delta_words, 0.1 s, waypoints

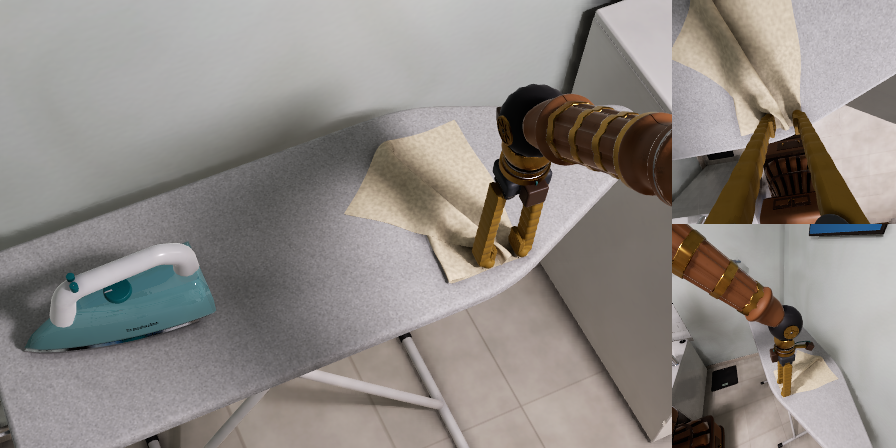R 263 1482 879, -1 100 0, 93 1 36, 36. Camera 2385, 0 85 53, 100 0 0

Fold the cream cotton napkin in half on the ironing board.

R left 7 up 20 away 3 ccw 8
